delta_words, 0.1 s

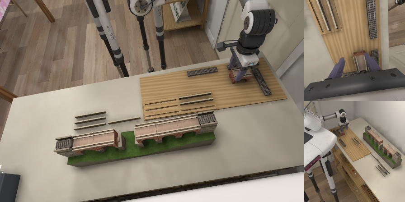R 270 576 431, 0 100 0, -13 0 99, 60. Base. Camera 670, -10 87 48, 99 12 0

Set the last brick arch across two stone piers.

R right 31 down 8 away 18 tipaway 0 B500500500
